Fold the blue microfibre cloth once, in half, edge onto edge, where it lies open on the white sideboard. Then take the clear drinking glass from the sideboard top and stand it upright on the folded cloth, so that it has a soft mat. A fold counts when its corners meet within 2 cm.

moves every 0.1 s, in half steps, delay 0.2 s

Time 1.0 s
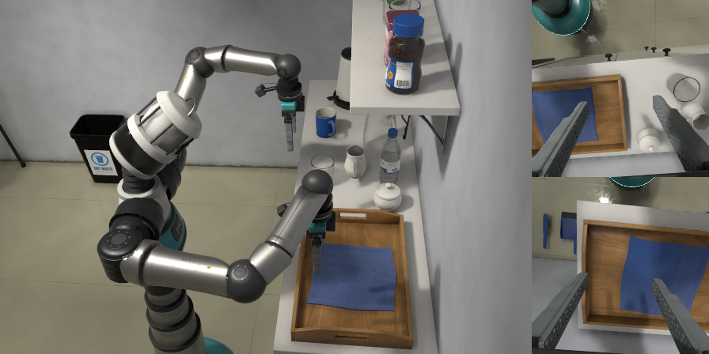C539 R517760491500600501512499599080e476720442 L503736585502600499510501599080e442684612

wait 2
L499500503
L497500510496498500500
L493502516492496497500
L491504521490494495500e476522522
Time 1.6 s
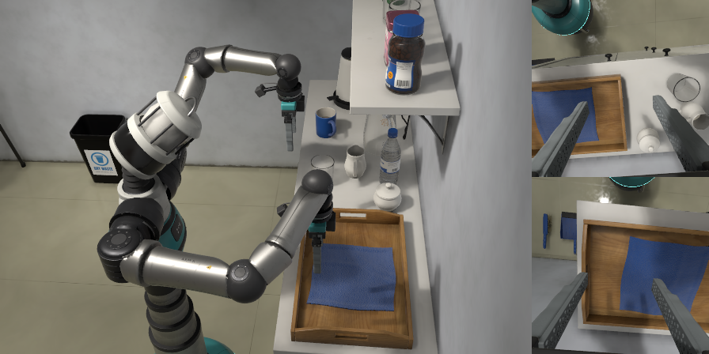C539 R517760491500600501512499599080e476720442 L503736585502600499510501599080e442684613

L490506523490494495500e475524523
L492508523487494494500e473532525
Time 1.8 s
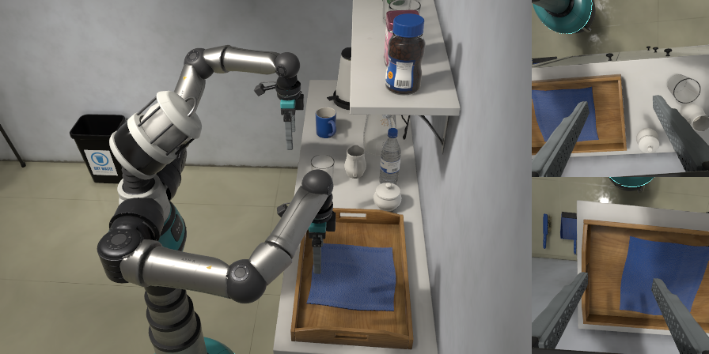C539 R517760491500600501512499599080e476720442 L503736587503600496509504600080e440686615

L489514521483496494500e472542528
L489518517481498495500e475552529
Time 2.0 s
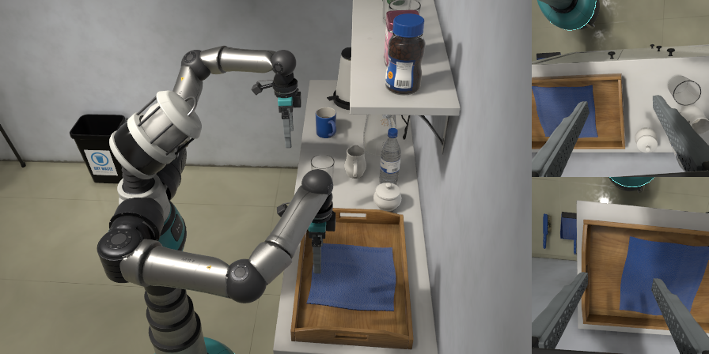C539 R517760491500600501512499599080e476720442 L501737590504600492507508599080e437689617

L492524507478500494500e477560528
L495528498476502494500e484570526
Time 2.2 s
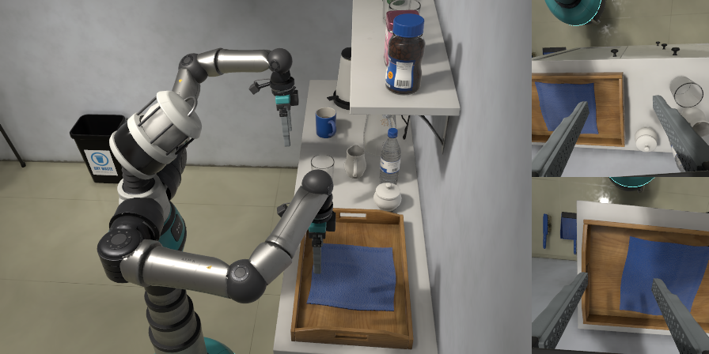C539 R517760491500600501512499599080e476720442 L500738592507599486505514599080e434693620

L499530487474504493500e495578521
L505530474472508494500e504580516
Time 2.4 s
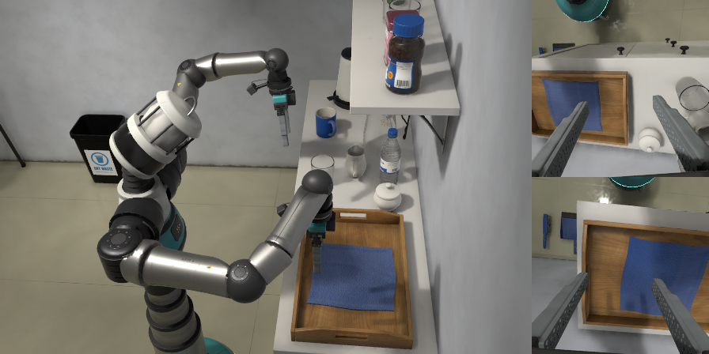C539 R517760491500600501512499599080e476720442 L499741593509597478506522597080e432700623

L512530459473514491500e515580511
L516528447475520491500e526580501
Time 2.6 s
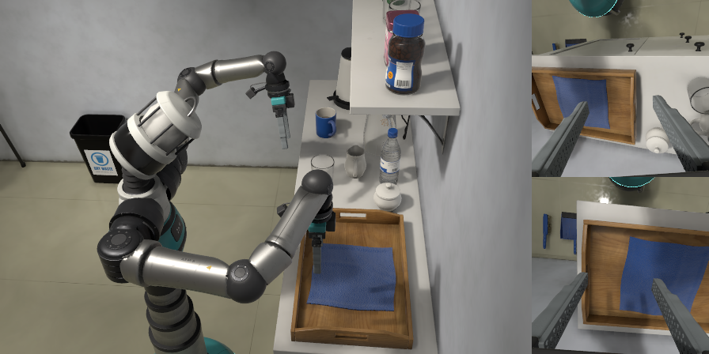C539 R517760491500600501512499599080e476720442 L499744592512594468508531595080e431708626

L519528434479526489500e540576493
L521534434487536488500e552568484
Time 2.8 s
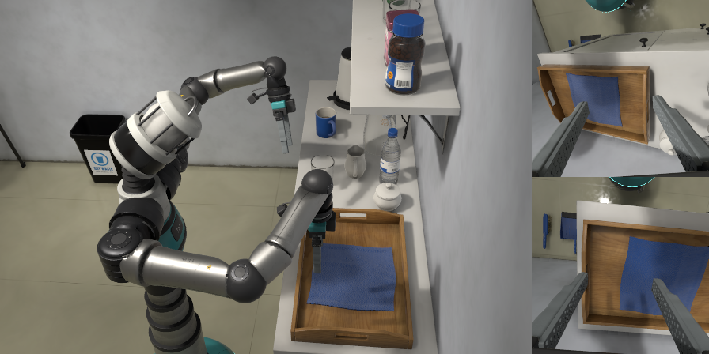C539 R517760491500600501512499599080e476720442 L500747588513590458513541590080e432717627

L524546441500550483500e558556477
L522558453513560480500e558544473
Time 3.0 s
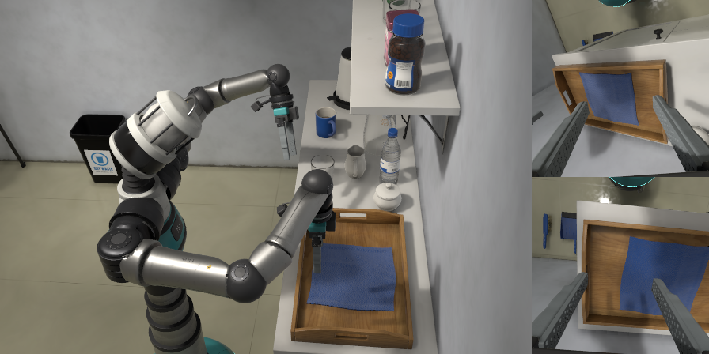C539 R517760491500600501512499599080e476720442 L502750581511585449523548585080e436726626

L521562462522564479500e557530471
L521558466525566477500e557520469
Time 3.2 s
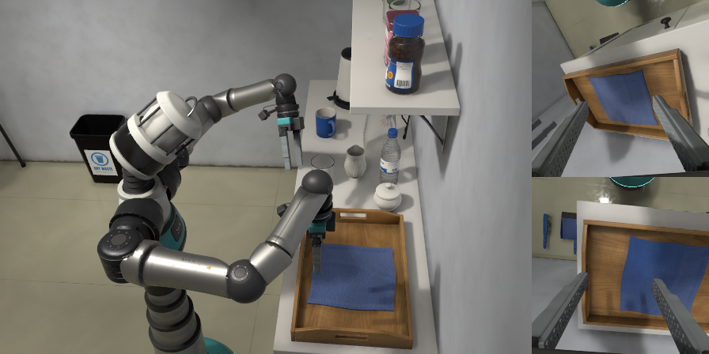C539 R517760491500600501512499599080e476720442 L505755575507584447541546578080e443732624

L522550468526568479500e556512467
L521540470527566481500e555504465
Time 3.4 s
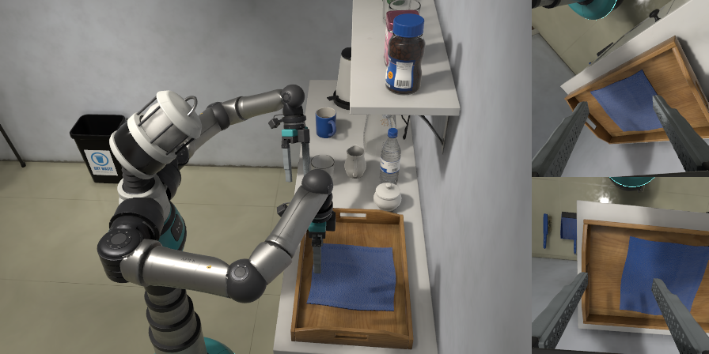C539 R517760491500600501512499599080e476720442 L506760571503587450557539572080e449736620

L520530475526562483500e550498468
L519524477526558485500e547494466
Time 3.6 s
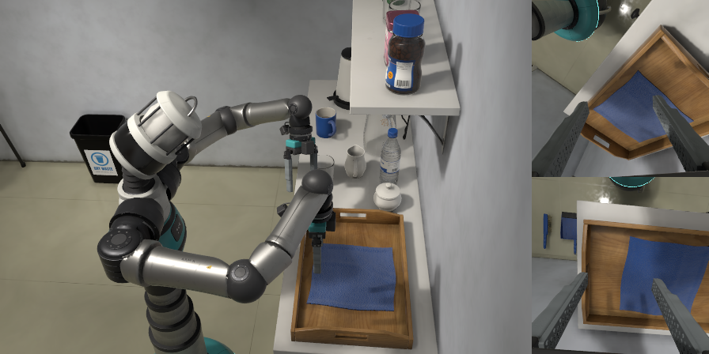C539 R517760491500600501512499599080e476720442 L509767567497592461581525553080e455737617

L521516481525554486500e541490469
L519510484523548487500e535486473
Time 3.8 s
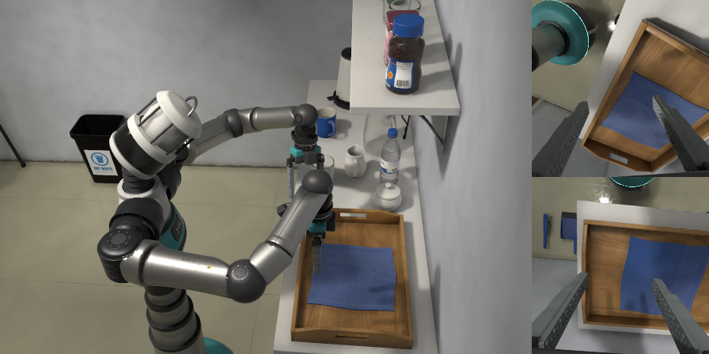C539 R517760491500600501512499599080e476720442 L511770565496595469590517539080e461737613

L517506489520540490500e531486475
L513502490517534493500e522490480
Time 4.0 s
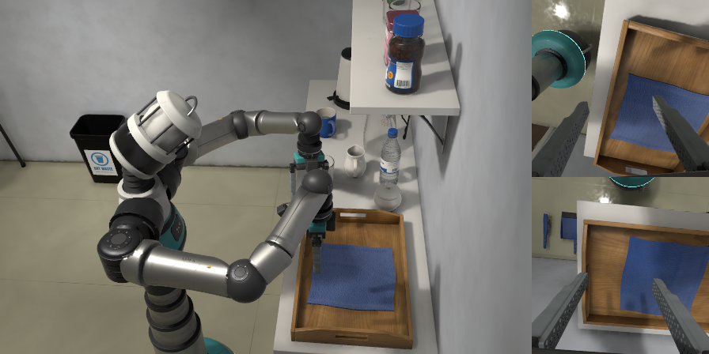C539 R517760491500600501512499599080e476720442 L514773562495598482599507515080e465736610

L512500493513526495500e518490485
L509500496511518496500
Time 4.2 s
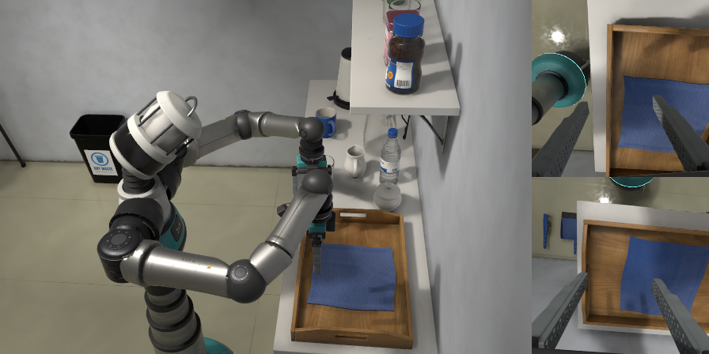C539 R517760491500600501512499599080e476720442 L516774561497599490600503500080e469735607

L504500499506508498500
L502500499502502499500
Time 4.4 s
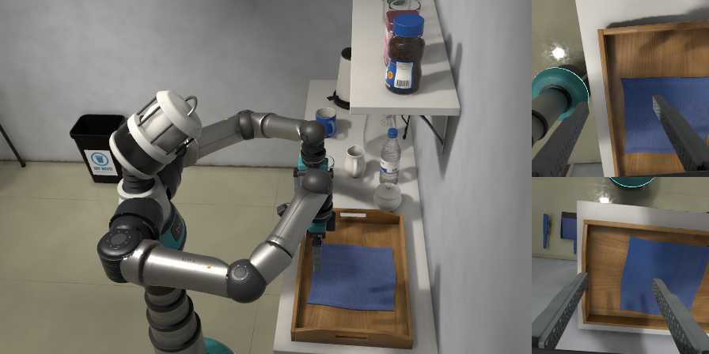C539 R517760491500600501512499599080e476720442 L517774560498600496599501490080e471734605

hold
L500500500500500500500
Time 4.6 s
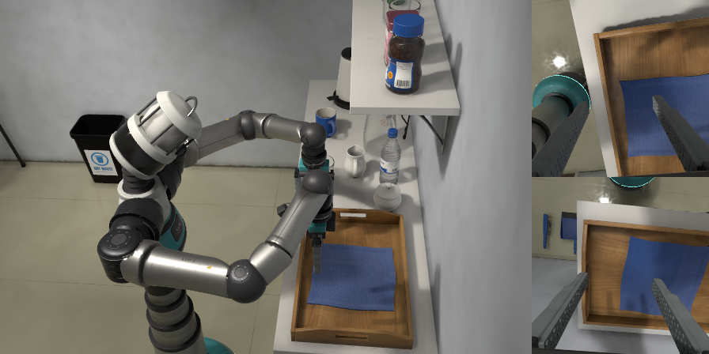C539 R517760491500600501512499599080e476720442 L518774560499600498599501486080e472733604

hold
R500502500500502500496 L500500500500500500496
R499508503500514500500e499496498 L501506497
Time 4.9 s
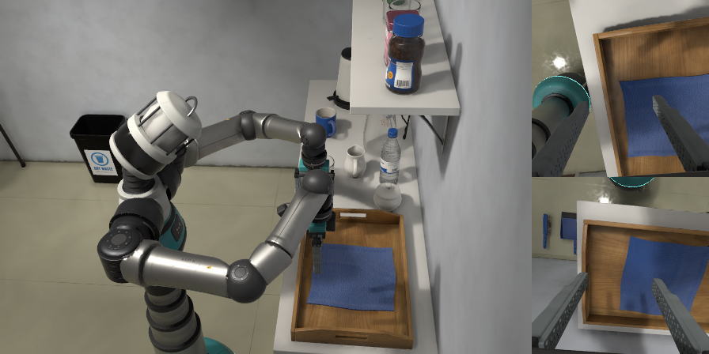C539 R517760491500600501512499599080e476720442 L518774560499600499599501486080e472733604

R499516503500528500496e498488494 L502512495500500500493e502494499
R499520503500536500500e498486494 L503514492
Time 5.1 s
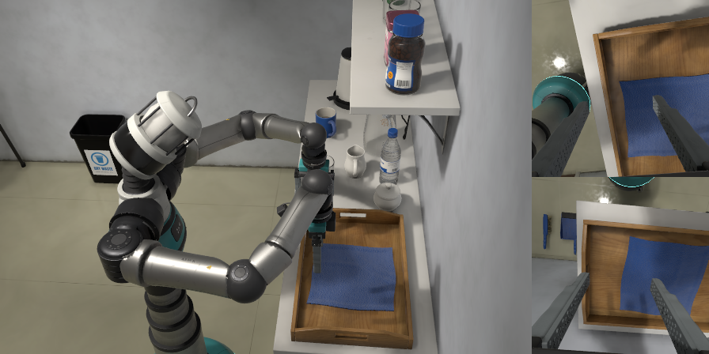C539 R517760491500600501514499599076e476720442 L518774560499600499599501486076e472733604

R499520503500536500497e494488491 L504512494500500500496
R499520503500536500500e499496496 L504512494
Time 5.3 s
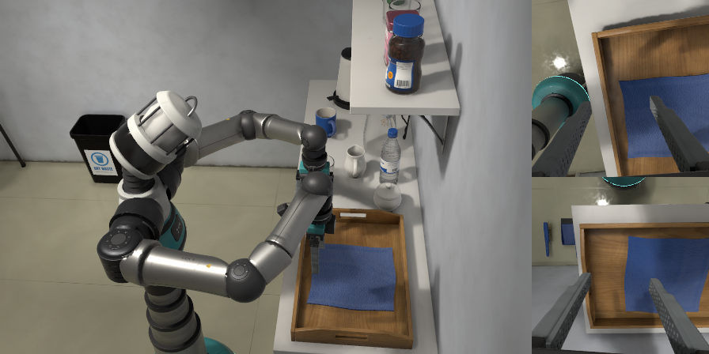C539 R517762492500600501522499598072e476719441 L518775559499600499599501485073e472733604

R499520503500536500496 L504512494500500500497
R500520504502536499500 L505512491
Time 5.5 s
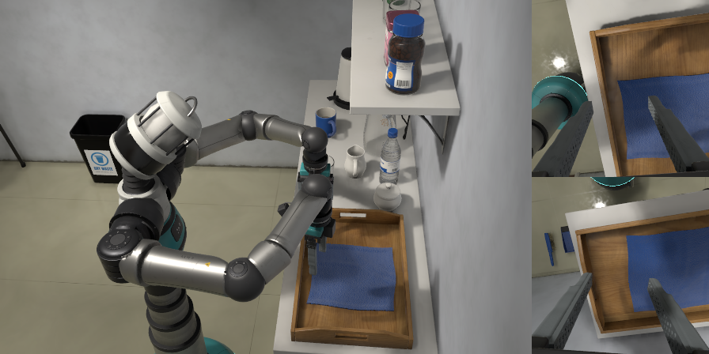C539 R517764492500600501535499594069e476718441 L518776558499600499599501486069e472733604

R497522503500536500496 L505516491500500500496
R497522503500536500500 L505514491
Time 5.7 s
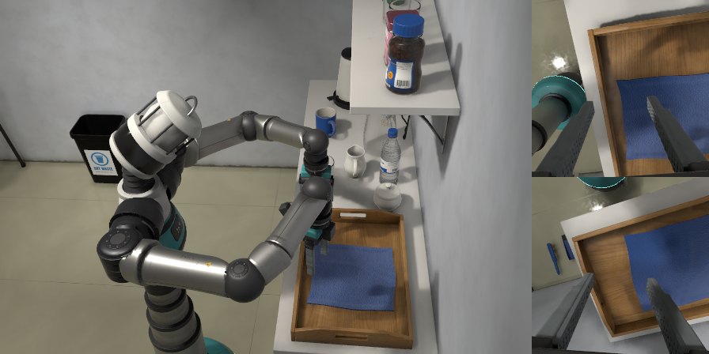C539 R516766492500600501551499586065e476718440 L519778557499600499599501486066e473733603

R498522505500534500497 L504512494500500500496
R499522503500534500500 L502512495
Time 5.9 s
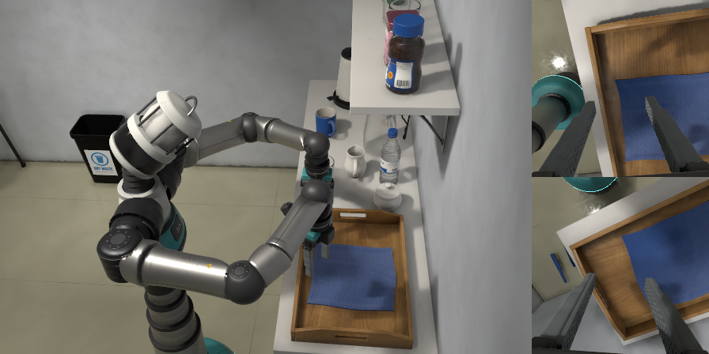C539 R516769493500600501562499578061e476719440 L520779556499600499599501486062e473734602

R500522504500534500496 L502514495500500500497
R500524504500536500500 L503516492
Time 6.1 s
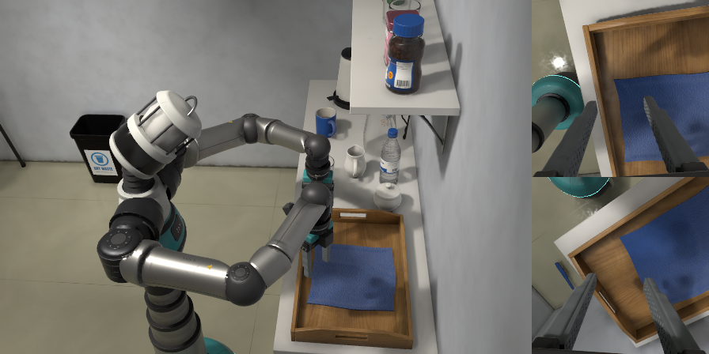C539 R516771493500600501572499570058e476721440 L520781556499600499599501486058e473735602

R498524505500536500497 L503516492500500500496
R497526503500536500500 L503516492
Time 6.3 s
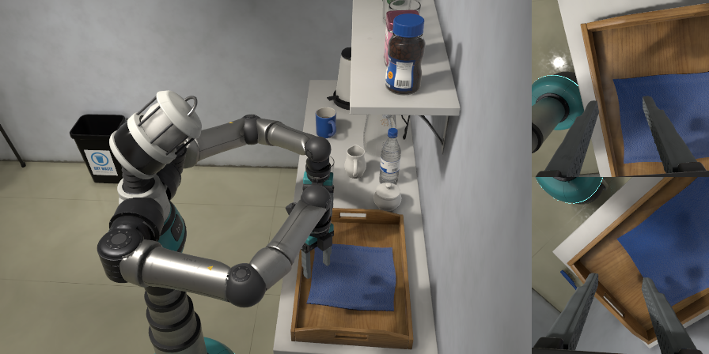C539 R516774494500600501580499559054e476722440 L520782555499600499599501486055e474735601

R499526503502536499496 L502516493499500498496
R499530503502536499500 L503518492
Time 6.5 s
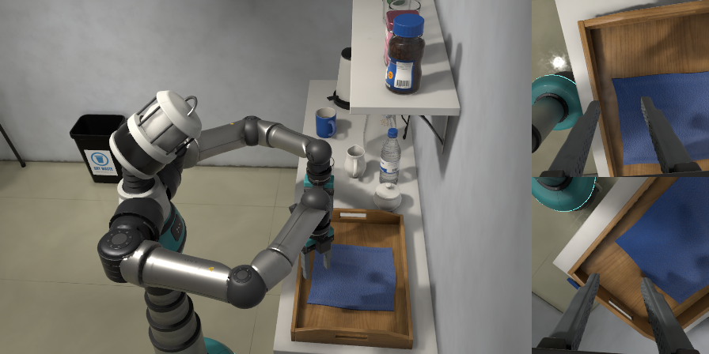C539 R515776494500600500588500548051e476723441 L521784554499600499599501486051e474736601

R498532501500534500496 L504522494500500500497
R501536502500534500500 L504524494
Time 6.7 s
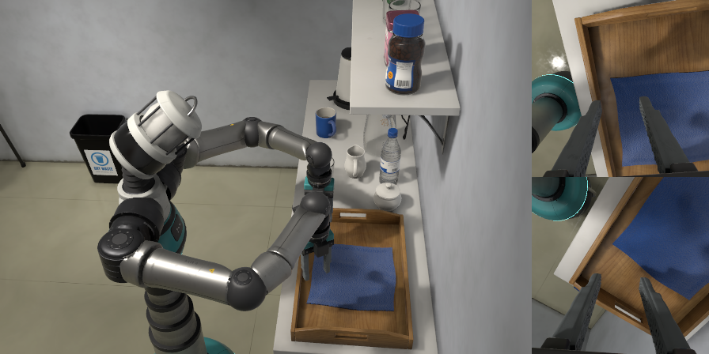C539 R515779495501600501594499535047e476725440 L521786554499600499599501486047e474737600

R501538504500536500496 L504524494500500500496
R499544503500536500500 L504526494
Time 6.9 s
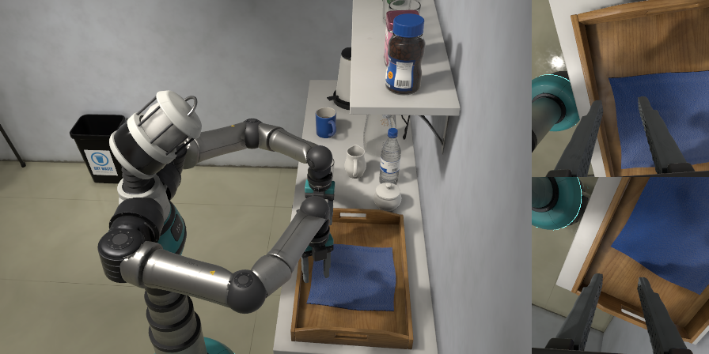C539 R515783495501600501597499523043e476727440 L521788553499600499599501486044e474738600

R497548503500534500496 L504530494500500500496
R499548503500534500500 L502530495
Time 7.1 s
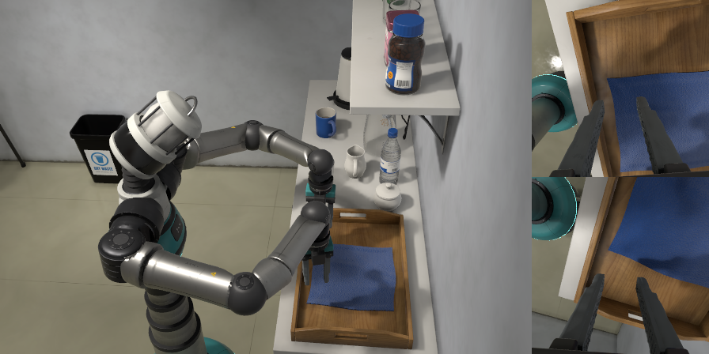C539 R515786495501600501599499513039e476729441 L522790552499600499599501486040e475739599

R499542503500532500500 L500526496
R498526501500520500500 L500516496
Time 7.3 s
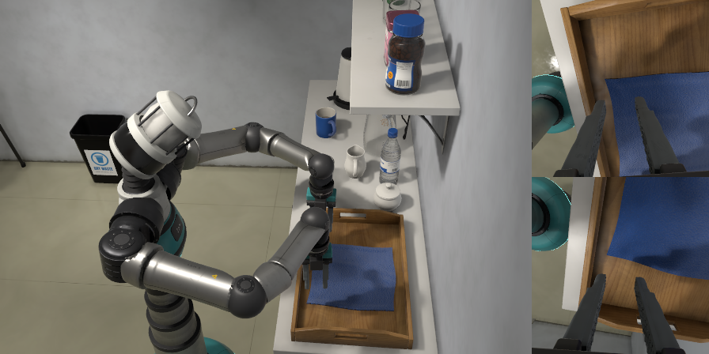C539 R515793496501600500600499497035e476732441 L522794552499600499599501486036e475740598

hold
R500500500 L500500500
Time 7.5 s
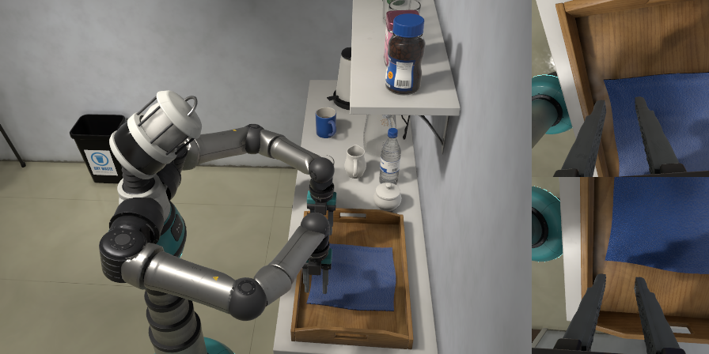C539 R514797496500600500599500485035e475734441 L522797551499600499599501486036e475742598

R500500500
R501504504 L500502500
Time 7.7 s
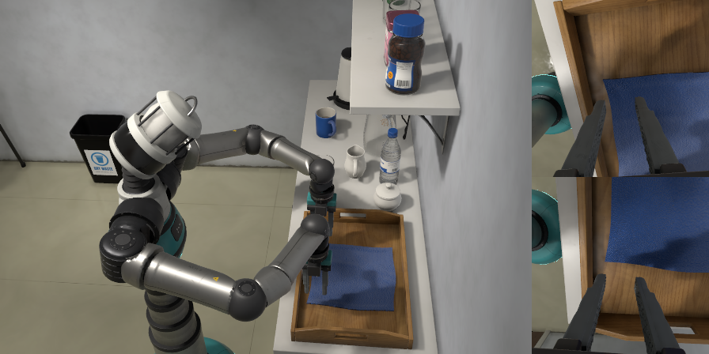C539 R514797496501600500599500484035e475735441 L522797551499600499599501486036e475742598

R505518517 L501518497
R508534531500498500500 L500536496500498500500
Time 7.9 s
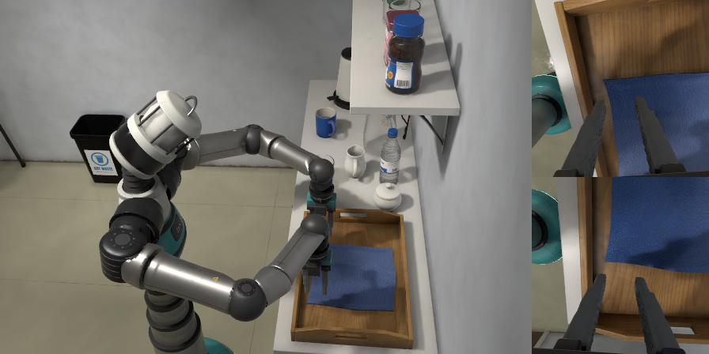C539 R514797496501600500599499485035e475735441 L522797551499600499599501486036e475742598

R507544534 L500546496
R506544526 L501548497
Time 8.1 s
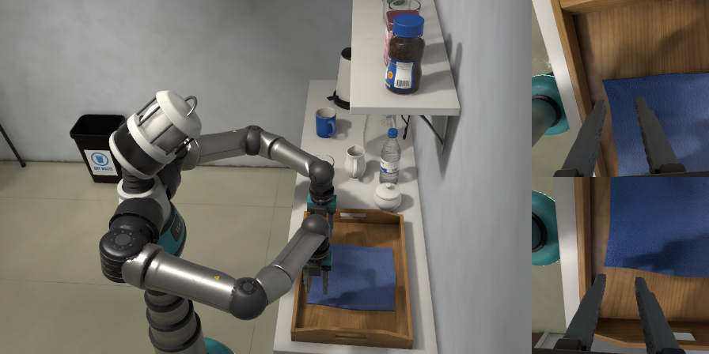C539 R515800498500600501599500485035e476736443 L522800551499600499599501486036e475743598

R503540514 L499542498
R502534506 L499534498
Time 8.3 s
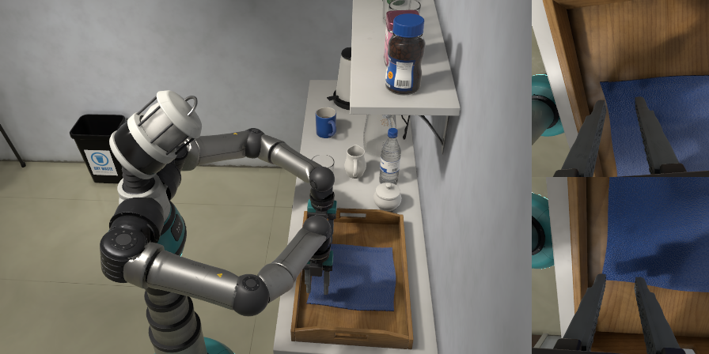C539 R516805502500600500599500485035e476738447 L522805550499600499599501487036e474745597

R499526503 L500524500
R500520500 L500520500
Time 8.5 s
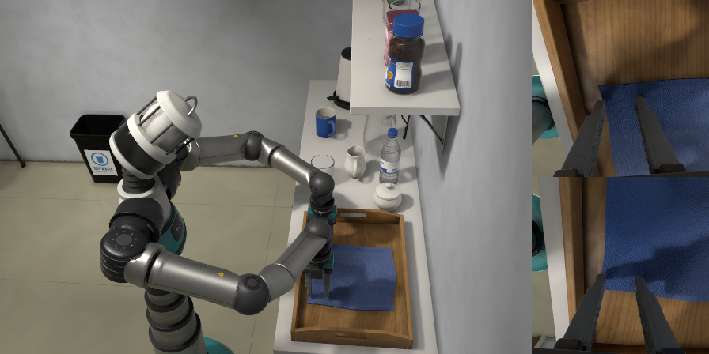C539 R516809503500600500599500485035e477740449 L522809550499600499599501487036e474747596

R502510499
R500504500500500500490 L502504499500500500490
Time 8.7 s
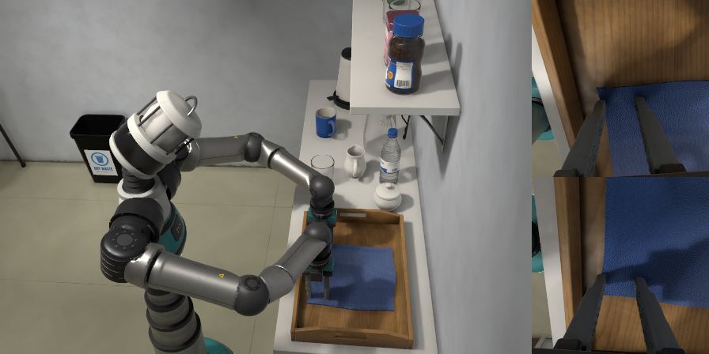C539 R516812503500600500599500485035e476742450 L522812550499600499599501487036e474748596

R502502499500500500490 L504504499500500500490
R506502500500500500490 L504504499500500500490
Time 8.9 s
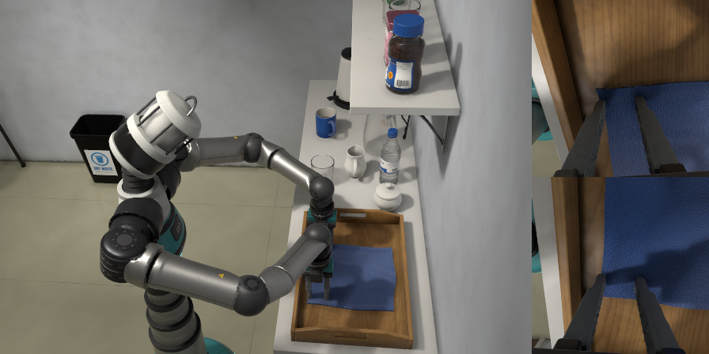C539 R516812503501600501599499485035e476742450 L522812550499600499599501487036e474748596

R508502499500500500494 L504504500500500500493
R507502497500500500490 L506504500500500500490
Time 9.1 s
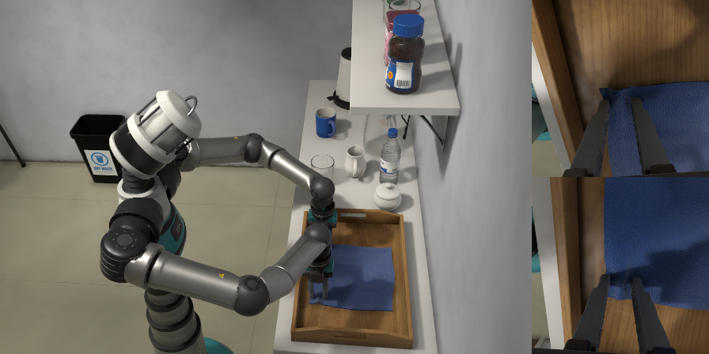C539 R516812503501600501599499485026e476742450 L523812550499600499599501487026e474748595

R507502497 L509502501
R507502497500500500495 L507502502500500500494
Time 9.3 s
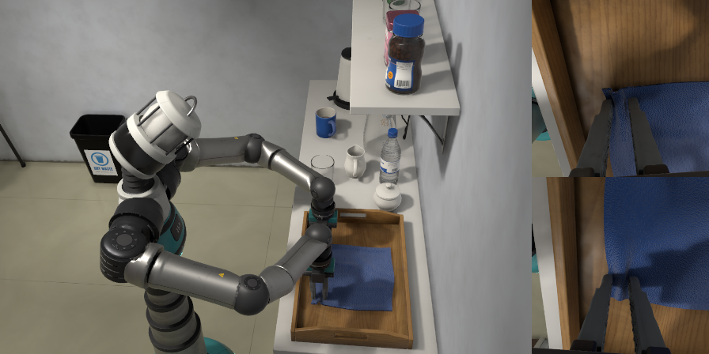C539 R517812503501600501599499485015e476742451 L523812550499600498599500487015e474748595

R508502499 L509504501500500500494
R506504500 L506504500
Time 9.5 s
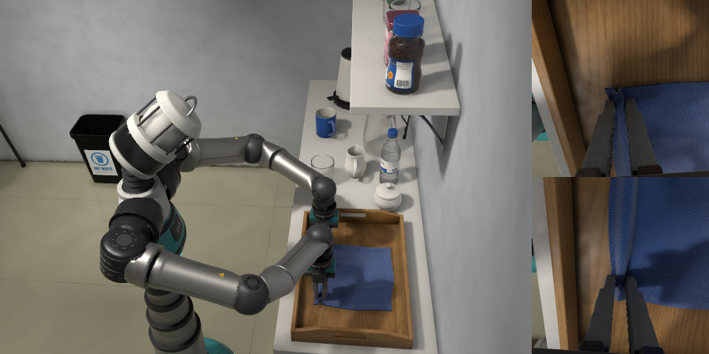C539 R518812503501600501599499485008e476742451 L524812550499600498599500487009e474748595

R508504499 L509504501
R508502499 L509504501
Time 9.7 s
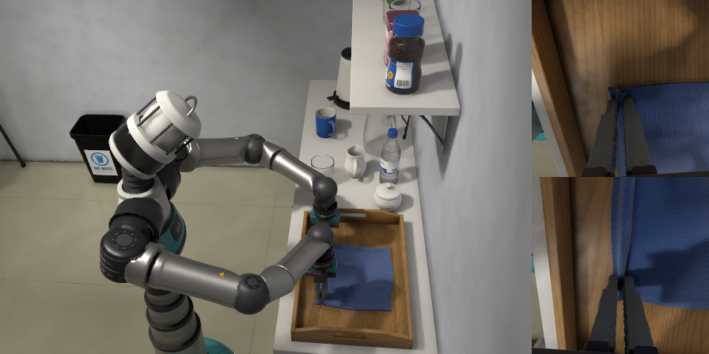C539 R518812503501600501599499486006e476742451 L525812549499600498599500487007e475748594

hold
R504500499 L503500501
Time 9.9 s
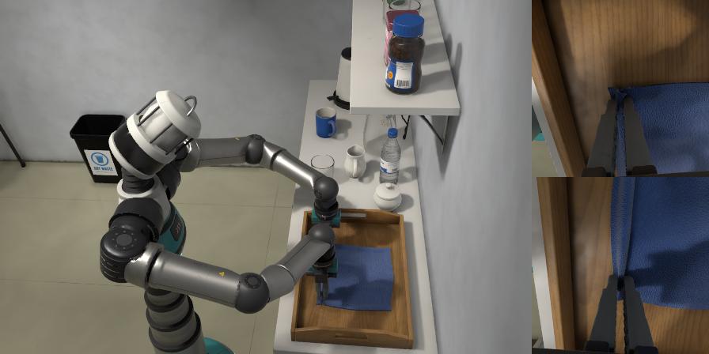C539 R519812503501600501599499486006e477742452 L526812549499600498599500487007e475748594

R507484497 L506486500
R514466497 L514468499
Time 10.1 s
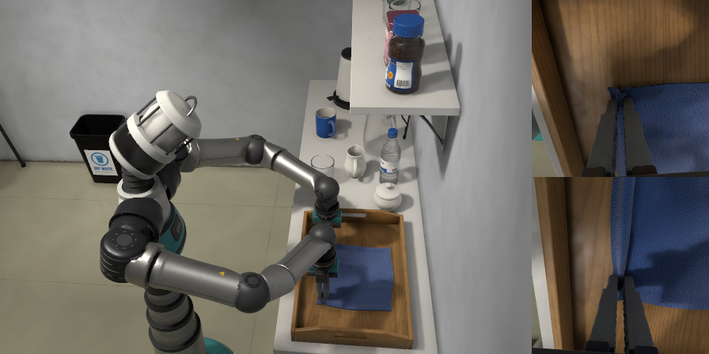C539 R519812503501600501599499486006e477742452 L526812549499600498599501487007e475748593

R518456497499500498500 L520456496
R522456496 L525454497499500498500
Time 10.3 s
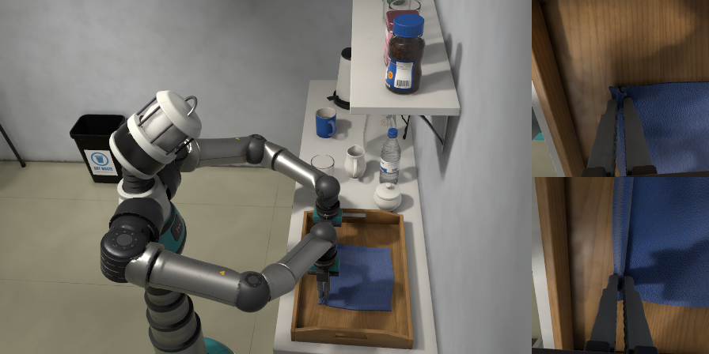C539 R520811503501600501599499486006e477741452 L526811549499600498599501487007e476748593

R532458494500500494500 L533458496500500494500
R540464493498500490500 L540462493500500489500
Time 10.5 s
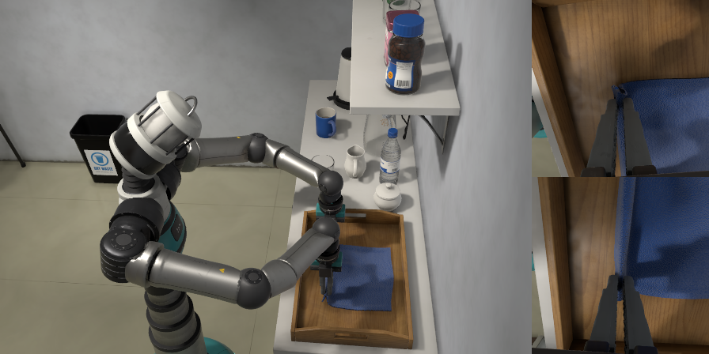C539 R523805502502600500599498486006e478739452 L529805549499600498599500487007e477746592

R543470494497500488500 L541468495499500487500
R539476495498500490500 L537476496498500490500
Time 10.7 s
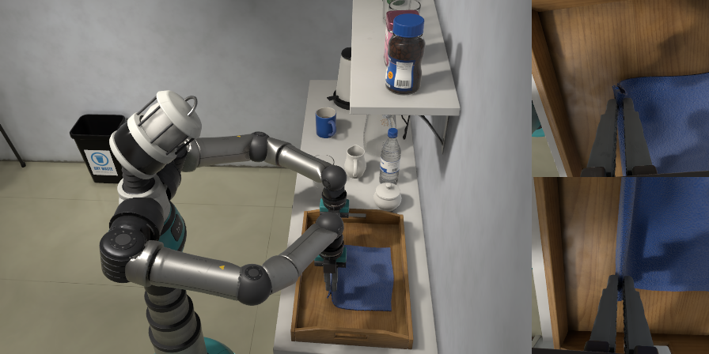C539 R526801502504600500599496486006e478736453 L533801548502600498599497487007e478744591

R523486498 L523486498
R507496497499500498500
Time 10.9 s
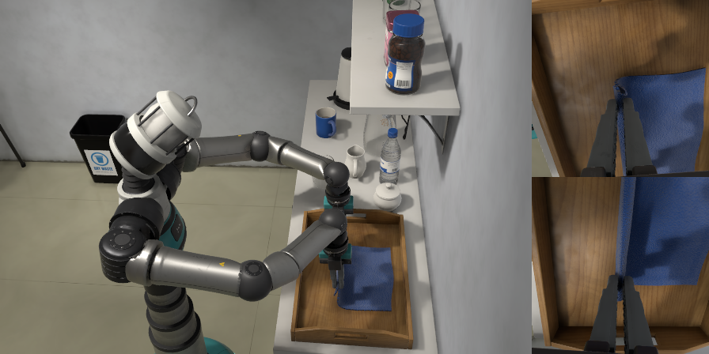C539 R531798501508600499599492486006e479734454 L537798548507600498599493487007e480743590

R499498498499500498500 L500500500499500498500
hold
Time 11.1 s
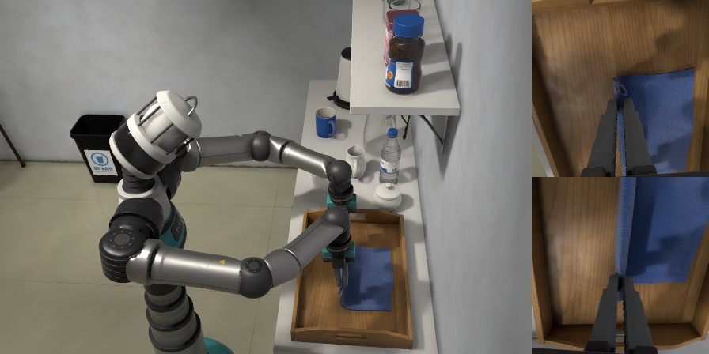C539 R533797501510600499599490486006e479733455 L539797547508600497599492487007e481742589

R500500500
hold
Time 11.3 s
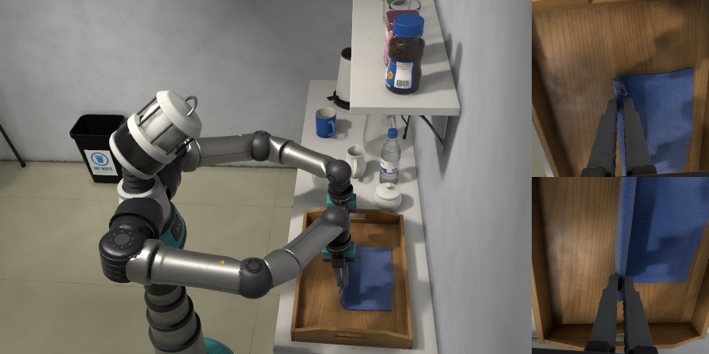C539 R533796501510599499598490486006e479733455 L539797547508600497599491487007e480742589

hold
R526504496498500490500 L528504495500500489500
R555510491498500477500 L557508491498500477500
